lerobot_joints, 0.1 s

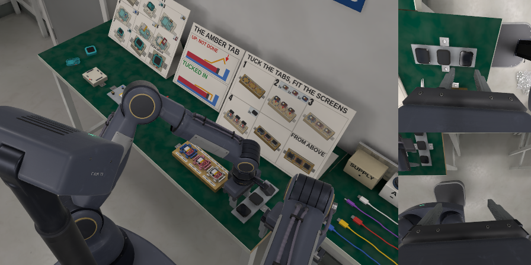R joints -22 -11 -8 107 -21 90 16, 301 -255 284, 0 0 -100, 0 -100 0, 110. L joints -19 51 20 89 -38 60 -38, 453 -34 56, 0 1 -100, -100 10 0, 46. Torso joints 456. Camera -81 -337 1085, 48 43 -76, 66 -75 0
{"right_j1.pos": -21.9, "right_j2.pos": -11.1, "right_j3.pos": -7.6, "right_j4.pos": 106.7, "right_j5.pos": -20.9, "right_j6.pos": 89.6, "right_j7.pos": 15.6, "right_grip.pos": 100, "left_j1.pos": -19.1, "left_j2.pos": 50.9, "left_j3.pos": 19.6, "left_j4.pos": 89.2, "left_j5.pos": -37.7, "left_j6.pos": 60.2, "left_j7.pos": -37.8, "left_grip.pos": 42, "t1.pos": 455.6}

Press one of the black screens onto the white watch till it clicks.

{"right_j1.pos": -21.9, "right_j2.pos": -11.1, "right_j3.pos": -7.6, "right_j4.pos": 106.7, "right_j5.pos": -20.9, "right_j6.pos": 89.7, "right_j7.pos": 15.5, "right_grip.pos": 100, "left_j1.pos": -20.8, "left_j2.pos": 53.7, "left_j3.pos": 20.6, "left_j4.pos": 87.6, "left_j5.pos": -39.0, "left_j6.pos": 59.9, "left_j7.pos": -35.3, "left_grip.pos": 42, "t1.pos": 455.3}
